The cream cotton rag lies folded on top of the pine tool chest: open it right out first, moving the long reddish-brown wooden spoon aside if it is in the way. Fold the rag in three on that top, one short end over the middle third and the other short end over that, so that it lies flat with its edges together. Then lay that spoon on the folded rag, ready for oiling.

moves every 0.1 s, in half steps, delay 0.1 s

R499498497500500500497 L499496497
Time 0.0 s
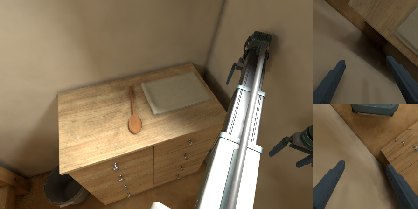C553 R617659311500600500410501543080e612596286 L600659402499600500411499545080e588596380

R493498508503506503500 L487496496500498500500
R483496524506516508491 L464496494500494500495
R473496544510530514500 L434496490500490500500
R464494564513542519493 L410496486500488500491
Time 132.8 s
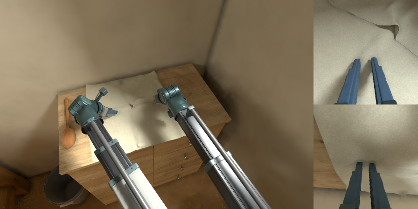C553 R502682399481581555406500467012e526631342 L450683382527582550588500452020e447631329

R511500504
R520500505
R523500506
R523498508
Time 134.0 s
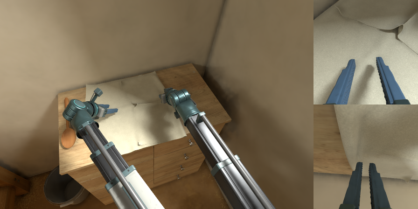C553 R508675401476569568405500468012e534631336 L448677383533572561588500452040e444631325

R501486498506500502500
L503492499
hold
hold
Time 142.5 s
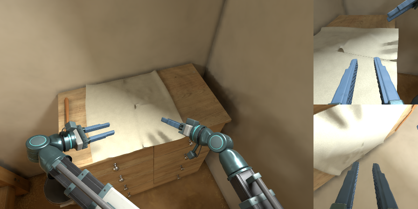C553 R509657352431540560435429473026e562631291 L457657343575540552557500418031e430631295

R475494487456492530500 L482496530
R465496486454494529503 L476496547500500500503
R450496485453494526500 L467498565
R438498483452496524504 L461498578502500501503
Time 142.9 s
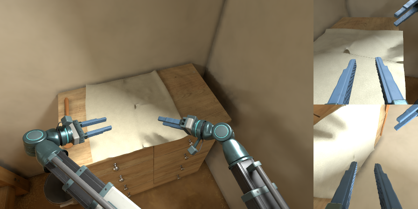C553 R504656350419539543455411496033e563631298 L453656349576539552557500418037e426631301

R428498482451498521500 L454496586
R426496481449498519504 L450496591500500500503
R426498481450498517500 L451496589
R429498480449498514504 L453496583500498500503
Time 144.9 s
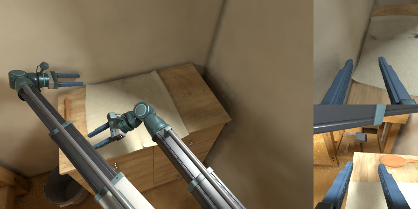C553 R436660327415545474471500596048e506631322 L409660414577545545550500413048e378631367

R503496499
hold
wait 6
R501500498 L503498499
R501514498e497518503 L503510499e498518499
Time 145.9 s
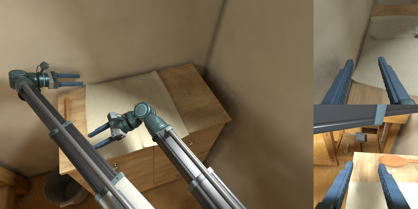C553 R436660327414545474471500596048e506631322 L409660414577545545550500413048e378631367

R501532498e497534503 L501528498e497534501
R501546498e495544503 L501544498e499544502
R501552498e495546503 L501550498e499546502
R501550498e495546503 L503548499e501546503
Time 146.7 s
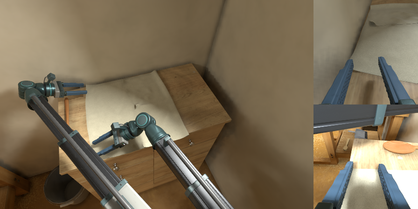C553 R436676327414545474471500596048e506647322 L409676414577545545550500413048e378647367

R501494496
hold
hold
R489512490503498492500 L506502500499500504500
R481524481503498486500 L512512502496500507500
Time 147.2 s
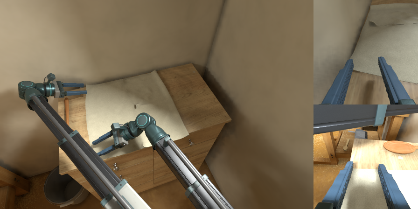C553 R436676327414545474471500596048e506647322 L409676414577545545550500413048e378647367

R484524484503500486500 L514516503495500509500
R496516494503500491500 L514514503495500509500
R501510498503500492500 L508512501495500509500
R501506498 L503510499496500507500
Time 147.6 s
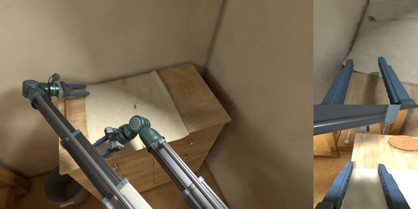C553 R433681324419553474470500595048e501647320 L412680414575551543550500413048e382647368

L501506498498500506500
L501504498498500506500
hold
hold
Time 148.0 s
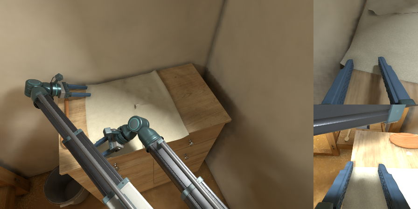C553 R433682324420555475470500595048e500647320 L412682415572555542550500413048e383647369

hold
R503498499500500500500
R503500499501500498500
hold
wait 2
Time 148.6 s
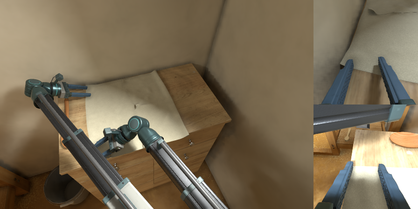C553 R434682324421555475470501595048e500647320 L412682415572555542550500413048e383647369

hold
hold
hold
hold
R500498500
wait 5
R501500498503500499500
hold
hold
hold
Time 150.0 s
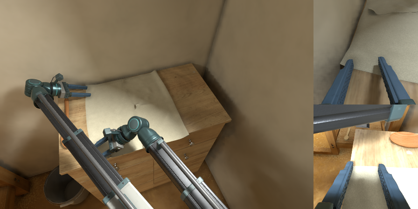C553 R433682324421556475470500595048e500647320 L412682415572555542550500413048e383647369

L503498499
hold
hold
hold
R501498498500500500490 L501498498499500502490
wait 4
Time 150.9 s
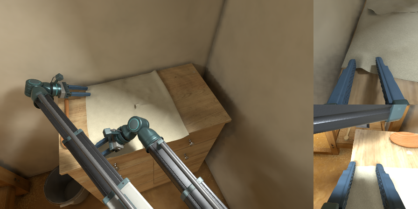C553 R433682324421556475470500595038e500647320 L412682414572555542550500413038e384647369

hold
R500498500500500500490 L502498501499500502490
R499498504 L503498497
R499498508500500500490 L504498493499500502490
R498498512 L508498490
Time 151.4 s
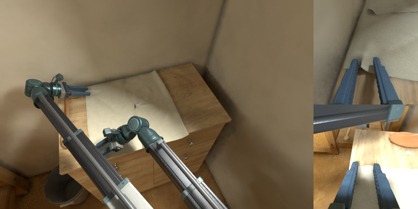C553 R433682324421556475470500595029e500647320 L412682414572555541550500413029e384647369

R497500509500500500490 L508498488499500502490
R496500511 L509498486
R499498510500500500495 L506498487500500500495
R498498512 L506498487500500500495
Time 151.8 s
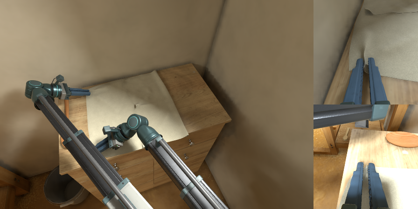C553 R433682327421556476470500596009e499647322 L413682412572555541550500413009e385647367

R496500511 L508498488
R497498508
hold
R502498501500500500490
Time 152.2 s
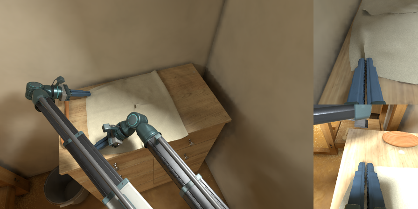C553 R432682329421556475470500596003e498647324 L415682410572555542550500413003e386647365

hold
hold
hold
R510490501499502504500 L508488501501500496500
R524480504497504509500 L519478506505500491500
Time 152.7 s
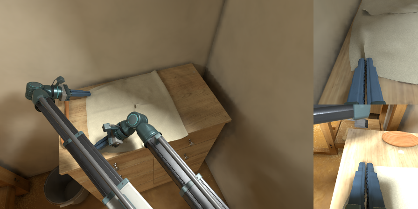C553 R432682329420555475471500596003e498647325 L415682410572555542550500413002e386647365

R547460505495510520500 L537458517510500484500
R565442507495518528500 L552442526514498477500
R577438509494522530500 L559436531515498475500
R581440511495522528500 L563438532515500475500
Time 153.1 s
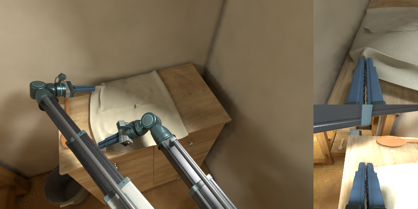C553 R443674331411542482480500598003e511647322 L423674415578542546550500414002e390647366

R583448516497524522500 L566446531513500479500
R588458519498526518500 L573454529510500482500
R590466522499522515500 L575462528508500488500
R590474526501520511500 L577470528508500490500
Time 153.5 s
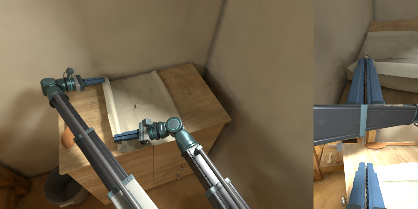C553 R461665336404528498498500600002e531647315 L437665421583527548550500413003e399647370

R590486526500516506500 L577482528504498495500
R590496526500510500500 L579492529
R590508526499504496500 L579504529499498504500
R591518524497502490500 L579516529495498509500
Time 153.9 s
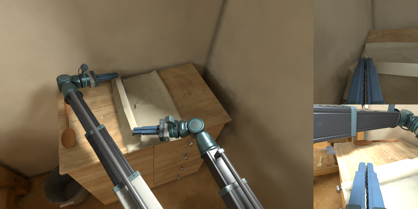C553 R480663342403524508508500600002e548647313 L454663427584524548550500413003e413647374

R589530524497500484500 L575526528494498513500
R585538523498500480500 L573534529492498516500
R583548524498498476500 L571544528489500521500
R581552521496498473500 L569548528488498523500
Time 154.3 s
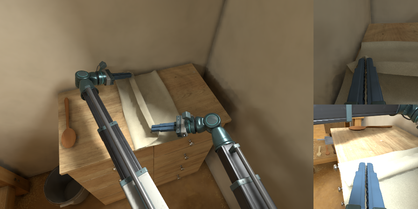C553 R498669349407535509510500600002e562647318 L470669432581535547550500413003e429647379

R572546518496498475500 L557540524489498520500
R558534511498498480500 L545530517492498516500
R538522507498498487500 L529520514496498511500
R525514502499498491500 L518510510497498508500
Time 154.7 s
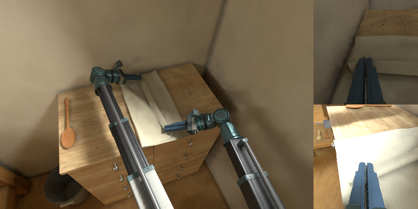C553 R511678354413548508509500600002e571647323 L482678436576548543550499413003e443647385

R513508498
L499498502
hold
hold
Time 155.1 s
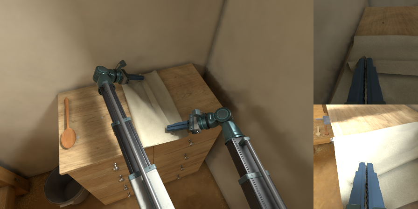C553 R514679354414550508509499600002e573647324 L484679437575550543550499413003e446647386

hold
R506498496 L504498501
R513498498 L510498501
R517498499 L514498503
R515498499498500499500 L511496504501498503537
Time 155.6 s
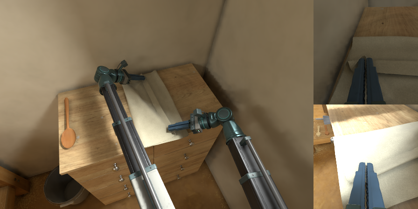C553 R515679355414550508509499600002e574647324 L486679437575550543550499413003e448647386

R509498499 L508496503
R505498497
hold
hold
